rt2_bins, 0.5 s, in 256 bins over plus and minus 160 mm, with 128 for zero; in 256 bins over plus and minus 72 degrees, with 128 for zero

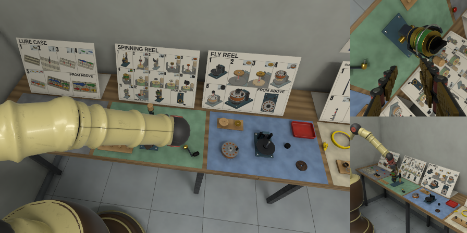R 367 -475 211, 55 10 -83, 69 49 52, 44. Base. Camera -58 -470 932, 54 -7 -84, -17 -99 -2

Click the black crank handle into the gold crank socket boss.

0 98 73 68 87 138 195 170 128 128 128
